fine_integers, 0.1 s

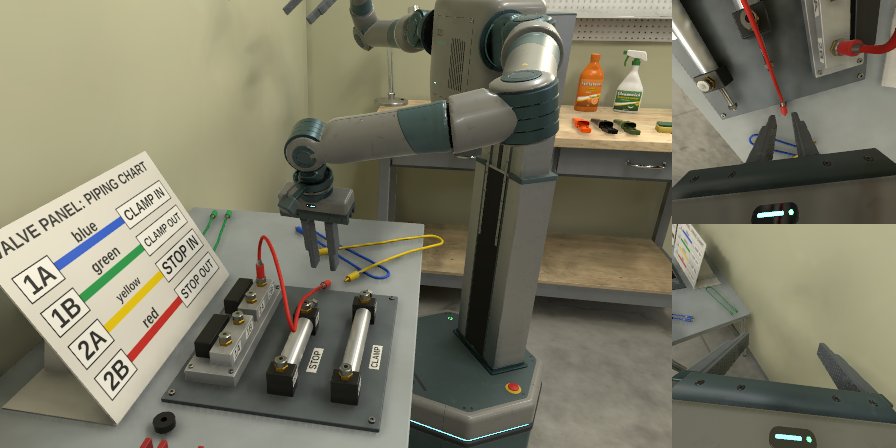R 423 -435 483, 76 14 -64, 30 -94 16, 128. L 590 394 67, -15 -20 -97, 80 -60 0, 28. Base. Camera 839 1250 549, -28 -87 -41, -95 30 0
42269,-43456,48291,27766,5441,13347,12800,58991,39394,6718,26898,13466,-3502,2845,0,0,0

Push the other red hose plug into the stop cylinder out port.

42278,-43451,48287,27752,5440,13355,12800,58975,39362,6259,26869,13520,-3501,2845,0,-1,-2
